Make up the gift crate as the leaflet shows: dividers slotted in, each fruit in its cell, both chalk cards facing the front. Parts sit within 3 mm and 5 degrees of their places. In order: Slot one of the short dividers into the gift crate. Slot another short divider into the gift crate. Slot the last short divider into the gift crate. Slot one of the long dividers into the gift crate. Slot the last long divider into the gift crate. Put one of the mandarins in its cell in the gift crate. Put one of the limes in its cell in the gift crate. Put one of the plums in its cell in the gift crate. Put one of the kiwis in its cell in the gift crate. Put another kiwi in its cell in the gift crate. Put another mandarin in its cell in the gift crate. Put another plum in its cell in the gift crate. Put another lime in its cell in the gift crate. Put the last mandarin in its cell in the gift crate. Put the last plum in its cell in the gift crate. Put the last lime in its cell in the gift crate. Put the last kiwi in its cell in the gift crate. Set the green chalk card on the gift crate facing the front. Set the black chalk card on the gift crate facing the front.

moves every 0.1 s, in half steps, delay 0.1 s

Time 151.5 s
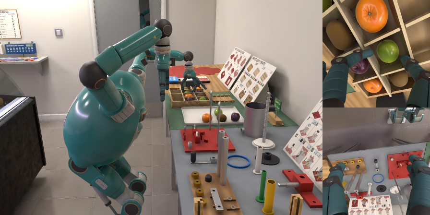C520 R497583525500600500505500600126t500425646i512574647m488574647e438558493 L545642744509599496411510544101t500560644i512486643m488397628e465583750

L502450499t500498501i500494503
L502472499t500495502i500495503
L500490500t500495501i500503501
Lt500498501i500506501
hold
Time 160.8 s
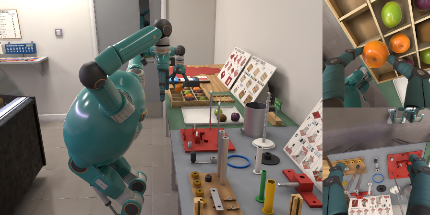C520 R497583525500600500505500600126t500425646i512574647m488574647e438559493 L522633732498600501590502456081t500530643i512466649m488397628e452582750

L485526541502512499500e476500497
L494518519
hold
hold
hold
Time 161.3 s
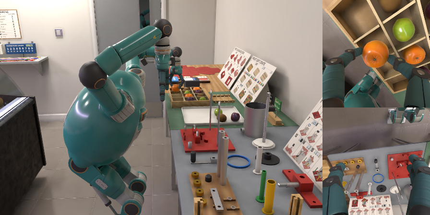C520 R497583525500600500505500600126t500425646i512574647m488574647e438558493 L519637743498600502585503447081t500530643i512466649m488397628e446582750

L499518503500502500500
L500538504
L500544504500502500500
L501540502
L500530500
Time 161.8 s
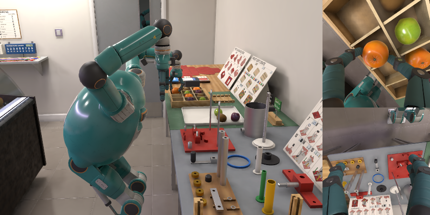C520 R497583525500600500505500600126t500425646i512574647m488574647e438558493 L519644743498600502584503446081t500530643i512466649m488397628e446581749

L499520498
L499510498
L500504500
hold
hold
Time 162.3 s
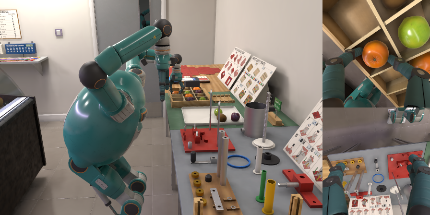C520 R497583525500600500505500600126t500425646i512574647m488574647e438558493 L519648743498600502584503446081t500530643i512466649m488397628e447581749

Lt500506500i500494500
Lt500509500i500491500
Lt500511500i500489500
Lt500507500i500488499
Lt500506501i500488500
Lt500504502i500487500
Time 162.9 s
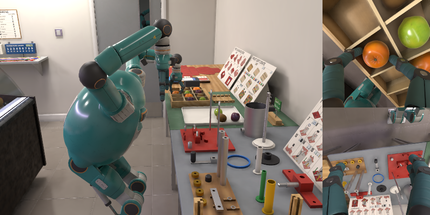C520 R497583525500600500505500600126t500425646i512574647m488574647e438558493 L519648743498600502584503445087t500535642i512464649m488397628e447581749

Lt500502502
Lt500500502
Lt500499501i500488500
Lt500498500
Lt500498498i500490499
Lt500501498i500492499
L496502502t500503498i500494499
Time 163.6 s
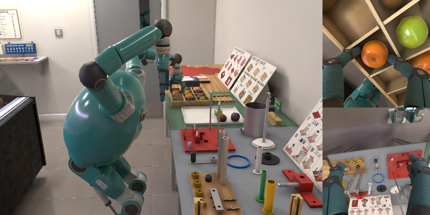C520 R497583525500600500506500600126t500425646i512574647m488574647e438558493 L519648743498600502583502445085t500531643i512461649m488397628e447581749

L496498502t500503500i500496500
L496494502i500496500
L498484501t500501502i500497501
L498470501t500500501i500499501
L500454500t500500501i500501501e498506501
L503444496t500501501i500503499e504506503
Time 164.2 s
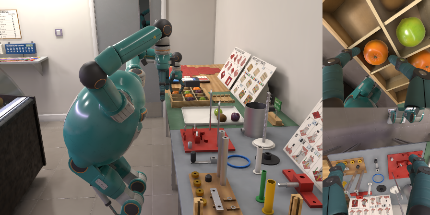C520 R497583525500600500505500600126t500425646i512574647m488574647e438558493 L519644743498600502584503446089t500534643i512459650m488397628e446581749

L518452477i500500498e522502504
L534468453t500501501i500498498e546502506
L548486432t500501500i500499498
L555496420
L558500416
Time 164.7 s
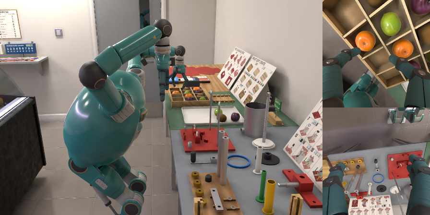C520 R497583525500600500505500600126t500425646i512574647m488574647e438558493 L525634734498600502584503446090t500535644i512460648m488397628e455582750

L560502415
L560502415
L560502415500500500500
L560500415
L560500415
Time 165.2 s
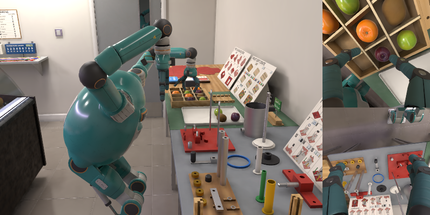C520 R497583525500600500505500600126t500425646i512574647m488574647e438558493 L542634710498600502584503446090t500536644i512461647m488397628e480584748

L559500413e593508459
L560502415e586504453
L560500415e584504445
L558500416500498500500e580508441
L560500415e576504434
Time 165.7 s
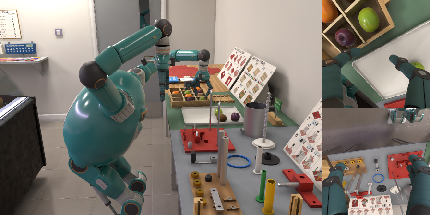C520 R497583525500600500505500600126t500425646i512574647m488574647e438558493 L558634686497600502584503446090t500536644i512461647m488397628e505587735

L561502417
L560502415
L558502416
L560500415
L560500415
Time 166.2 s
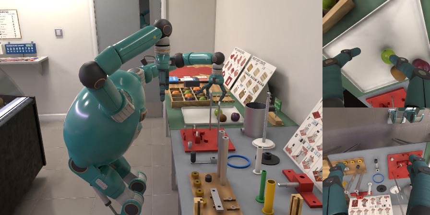C520 R497583525500600500505500600126t500425646i512574647m488574647e438558493 L576634660496600502584504447090t500536644i512461647m488397628e528588709

L560500415501500497500
L560502415
L557508419
L553516428
L539524449
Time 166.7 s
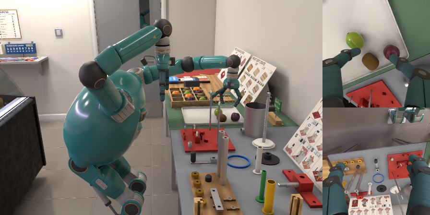C520 R497583525500600500505500600126t500425646i512574647m488574647e438558493 L590635639496600502585504447090t500536644i512461647m488397628e536589685

L523528470
L511520487
hold
hold
hold
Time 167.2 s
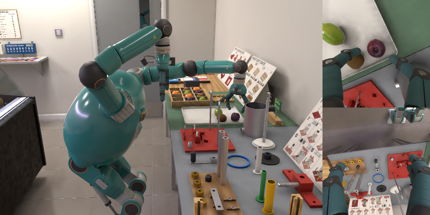C520 R497583525500600500505500600126t500425646i512574647m488574647e438558493 L596640631497600502584504447090t500536644i512461647m488397628e537592672

L499520498
L499542498
L499546498
L500536500
L500520500
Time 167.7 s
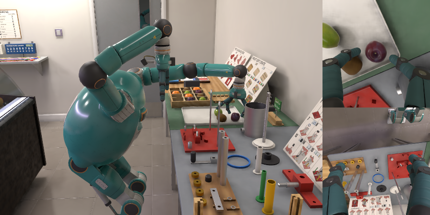C520 R497583525500600500505500600126t500425646i512574647m488574647e438558493 L596647631497600502585503447090t500536644i512461647m488397628e538596673

L500506500
hold
hold
Lt500493500i500508500
Li500508501
Lt500494500i500508501
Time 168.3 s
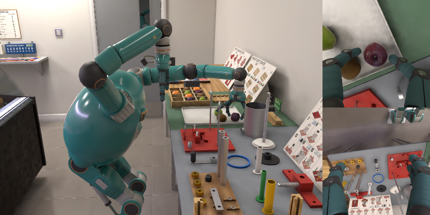C520 R497583525500600500505500600126t500425646i512574647m488574647e438558493 L596650631497600502585503447083t500531644i512465647m488397628e538597674

Li500508501
Li500509500
Lt500496498i500509499
Li500508499
hold
Lt500494498
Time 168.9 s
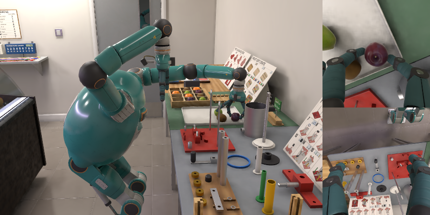C520 R497583525500600500505500600126t500425646i512574647m488574647e438558493 L596650631497600502585503447079t500530644i512470648m488397628e538597674

hold
Lt500494499
hold
hold
L500492500
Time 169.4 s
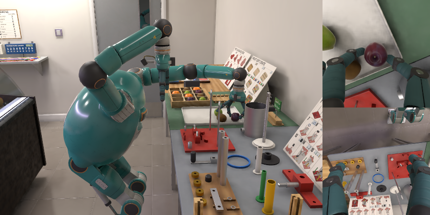C520 R497583525500600500505500600126t500425646i512574647m488574647e438558493 L596650631497600502585503447077t500528643i512470649m488397628e538597674

L500480500
L500458500
L499438503
L486430521
L472436546
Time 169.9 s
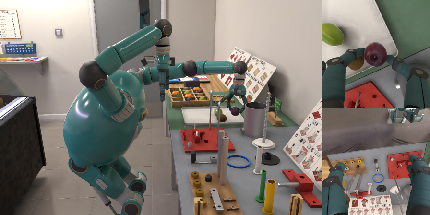C520 R497583525500600500505500600126t500425646i512574647m488574647e438558493 L595639631497600502584503447077t500528643i512470649m488397628e537593673

L458462571
L447488586
L444500592
L445502594e460492606
L444502592500500504500
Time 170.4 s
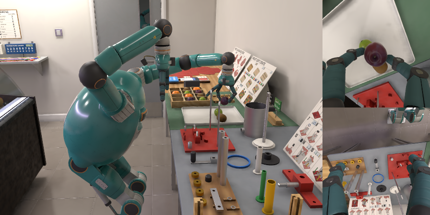C520 R497583525500600500505500600126t500425646i512574647m488574647e438558493 L583632653498600502585502447077t500528643i512470649m488397628e532588699

L442502593
L443500595
L445500594
L444500592
L444500592
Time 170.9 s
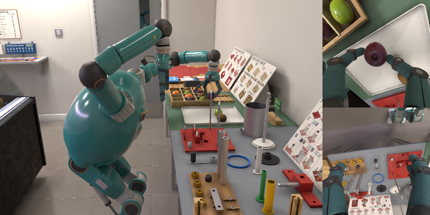C520 R497583525500600500505500600126t500425646i512574647m488574647e438558493 L566633681497600502585503447077t500528643i512470649m488397628e513587729

L446500591
L446500591
L444500592501502502500
L444500592
L446500591501500502500
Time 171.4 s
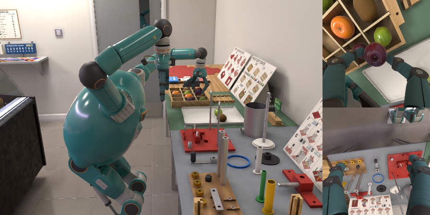C520 R497583525500600500505500600126t500425646i512574647m488574647e438558493 L551633707497600503584504446077t500528643i512470649m488397628e490586744

L446500591
L444500592501500502500
L444500592
L446500591e424494510
L447500593501500502500
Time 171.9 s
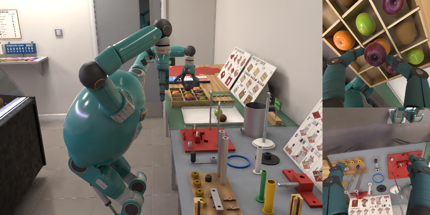C520 R497583525500600500505500600126t500425646i512574647m488574647e438558493 L537633730496600503584505446077t500528643i512470649m488397628e471583750

L445500594
L444502592
L447502588
L450504582
L464516561e470504498
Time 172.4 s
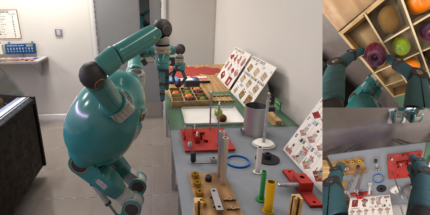C520 R497583525500600500505500600126t500425646i512574647m488574647e438558493 L521634758495600503584506446077t500528643i512470649m488397628e449581750

L478524536
L490518516
L497506504
hold
hold
hold
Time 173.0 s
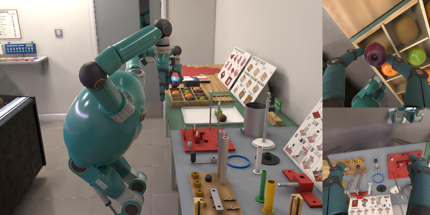C520 R497583525500600500505500600126t500425646i512574647m488574647e438558493 L518637763495600503584506446077t500528643i512470649m488397628e447581750

L500518500
L500536500
L500542500
L499540498
L499532498
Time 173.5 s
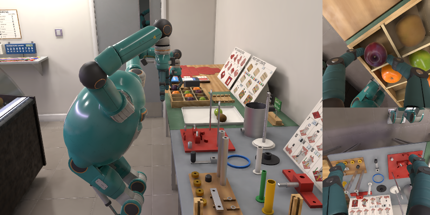C520 R497583525500600500506500600126t500425646i512574647m488574647e438558493 L518646763495600503584506446077t500528643i512470649m488397628e447581750

L500520500
L500510500
hold
hold
Lt500509500i500491500
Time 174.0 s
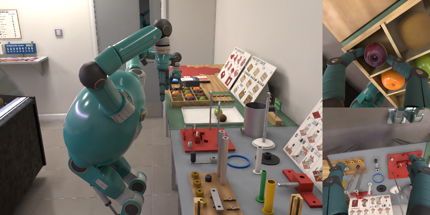C520 R497583525500600500505500600126t500425646i512574647m488574647e438558493 L518649762495600503584506446077t500528643i512470649m488397628e448581750

Lt500514501i500490500
Lt500515501i500489500
L500500500t500515500i500491499
Lt500516500i500489500
Lt500517500i500488500
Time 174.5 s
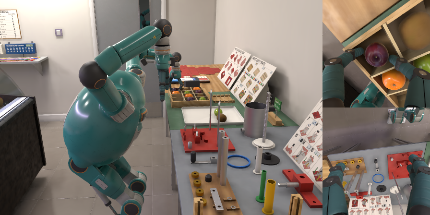C520 R497583525500600500505500600126t500425646i512574647m488574647e438558493 L517648763495600504584506446085t500535643i512467648m488397628e447581750

Lt500515501
Lt500513501
Lt500512501
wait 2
L504500498
L505496497i500487500
L504484495
L504472498i500488500
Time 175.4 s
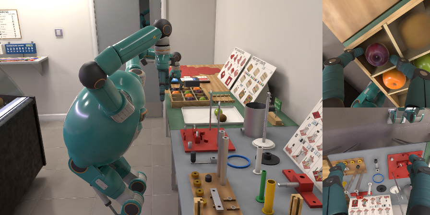C520 R497583525500600500505500600126t500425646i512574647m488574647e438558493 L517648763495600504583506445088t500536643i512465648m488397628e447581749

L504454498t500510500e501504502
L504440498t500509500i500496501e501504502
L500452500i500505500
L500474500t500502500i500508499
L500490500i500506499
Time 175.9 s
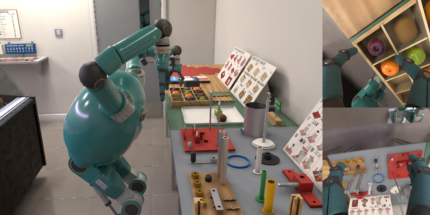C520 R497583525500600500506500600126t500425646i512574647m488574647e438558493 L518636763495600503584506446105t500549644i512455649m488397628e447581750

Li500504498
Li500502499
hold
Lt500514500i500508500
Lt500510501i500508501
Lt500507501i500508500
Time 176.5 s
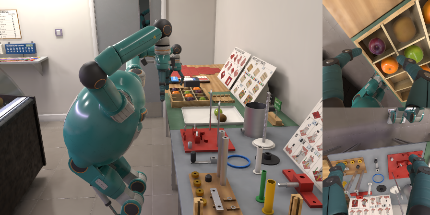C520 R497583525500600500505500600126t500425646i512574647m488574647e438558493 L518635763495600503584506446107t500555644i512465647m488397628e447581750

Li500508500
Li500509500
Li500508500
Lt500499500i500508499
Li500506499
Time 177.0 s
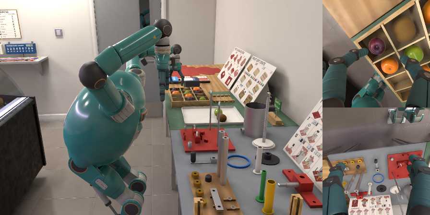C520 R497583525500600500505500600126t500425646i512574647m488574647e438558493 L518635763495600503584506446104t500559645i512478647m488397628e447581750

hold
Li500502500
Lt500501500
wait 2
L510500484500514500500
L520500465500530500500
